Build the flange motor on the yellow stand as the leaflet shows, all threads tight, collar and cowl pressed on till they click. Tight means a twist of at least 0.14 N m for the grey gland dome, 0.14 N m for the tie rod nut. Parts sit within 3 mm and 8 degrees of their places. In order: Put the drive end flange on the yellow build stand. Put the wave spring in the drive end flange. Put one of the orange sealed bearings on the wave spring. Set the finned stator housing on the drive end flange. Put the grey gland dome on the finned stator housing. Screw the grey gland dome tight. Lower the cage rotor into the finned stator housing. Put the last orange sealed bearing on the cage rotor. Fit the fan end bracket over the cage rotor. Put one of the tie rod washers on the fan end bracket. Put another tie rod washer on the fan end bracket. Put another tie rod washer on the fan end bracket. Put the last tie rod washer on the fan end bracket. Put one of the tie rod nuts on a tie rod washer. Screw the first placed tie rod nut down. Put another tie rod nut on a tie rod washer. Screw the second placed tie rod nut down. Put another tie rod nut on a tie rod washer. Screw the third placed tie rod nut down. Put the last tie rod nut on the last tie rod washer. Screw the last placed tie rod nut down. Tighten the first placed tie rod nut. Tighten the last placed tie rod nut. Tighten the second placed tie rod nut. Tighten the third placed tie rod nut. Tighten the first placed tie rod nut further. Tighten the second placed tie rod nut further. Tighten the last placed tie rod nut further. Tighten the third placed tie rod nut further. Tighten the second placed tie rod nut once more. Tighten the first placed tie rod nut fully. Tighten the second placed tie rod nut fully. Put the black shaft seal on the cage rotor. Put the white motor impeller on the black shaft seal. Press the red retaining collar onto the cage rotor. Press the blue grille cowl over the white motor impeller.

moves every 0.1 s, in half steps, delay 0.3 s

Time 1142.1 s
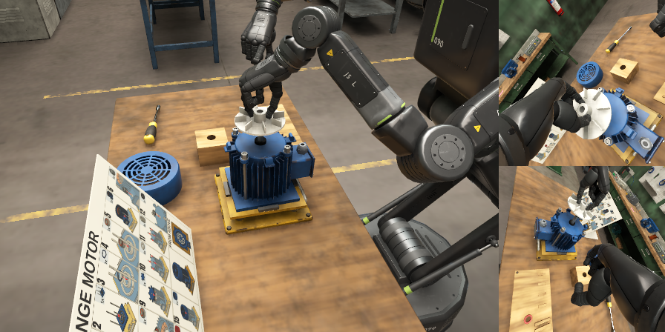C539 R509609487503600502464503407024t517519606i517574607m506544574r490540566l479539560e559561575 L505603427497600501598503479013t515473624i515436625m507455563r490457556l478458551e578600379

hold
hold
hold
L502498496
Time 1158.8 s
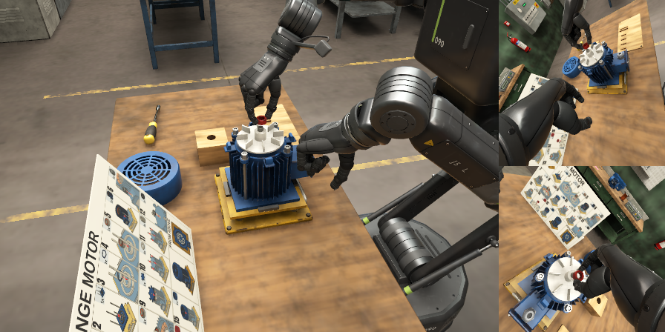C539 R505613429504600500417503445010t515529624i515563625m507545563r489543556l478542551e541564521 L532606375497600502572503431022t515479624i515428626m506457574r490460566l479461559e612600347

hold
R500496504
hold
hold
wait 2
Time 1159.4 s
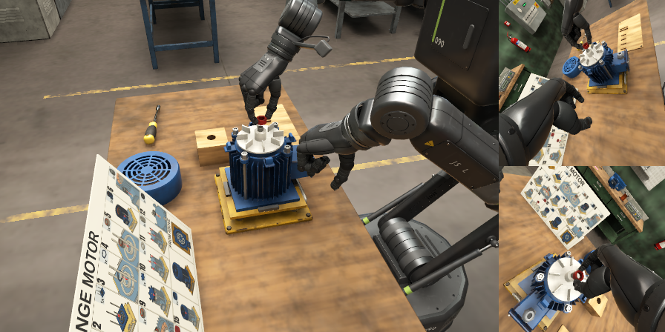C539 R505613429504600500417503445010t515529624i515563625m507545563r489543556l478542551e541564521 L532606374497600502572503431022t515479624i515428626m506457574r490460566l479461559e612600347

hold
hold
R502506499
R500512496
R500510496
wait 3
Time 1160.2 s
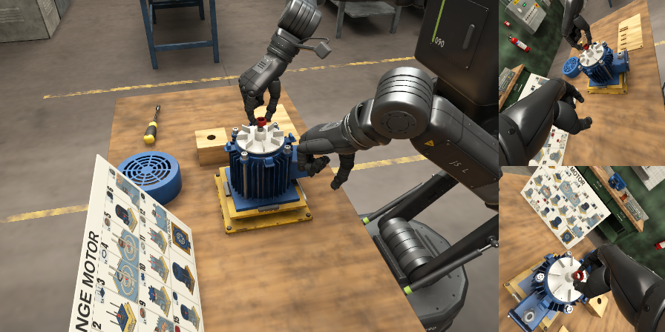C539 R505614428504600500417503445010t515529624i515563625m507545563r489543556l478542551e541565520 L532606374497600502572503431022t515479624i515428626m506457574r490460566l479461559e612600347

R502498503
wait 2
R499500503
R499502503
R499506503
R501506502
R502504503
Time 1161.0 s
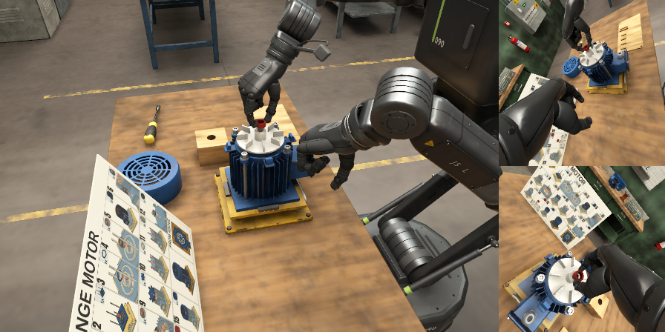C539 R504615428504600500417503445010t515529624i515563625m507545563r489543556l478542551e541565520 L532606374497600502572503431022t515479624i515428626m506457574r490460566l479461559e612600347

hold
hold
hold
hold
